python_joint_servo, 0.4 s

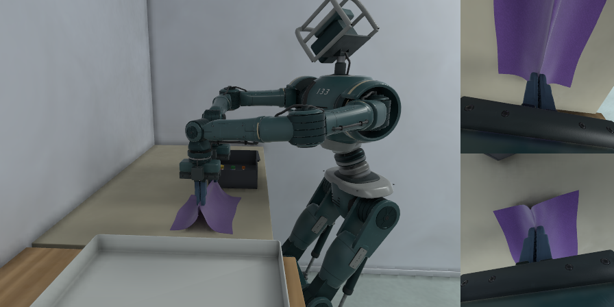R joints 90 14 -97 84 -89 83 1, 477 -13 901, 0 0 -100, -93 36 0, 2. L joints 89 31 -96 76 -90 84 114, 550 174 899, 0 0 -100, -93 36 0, 2. Torso joints 375. Base. Camera 686 1105 1284, -23 -94 -25, -97 23 0
right.servo_j([1.571, 0.246, -1.701, 1.464, -1.556, 1.440, 0.014])
right.gripper.move(0.002)
left.servo_j([1.545, 0.536, -1.670, 1.322, -1.563, 1.461, 1.989])
left.gripper.move(0.002)
torso.move(0.375)
base.move(0.000, 0.000, 0.000)

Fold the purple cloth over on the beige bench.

right.servo_j([1.660, 0.236, -1.635, 1.369, -1.469, 1.553, -0.074])
right.gripper.move(0.000)
left.servo_j([1.635, 0.470, -1.625, 1.203, -1.507, 1.574, 1.932])
left.gripper.move(0.000)
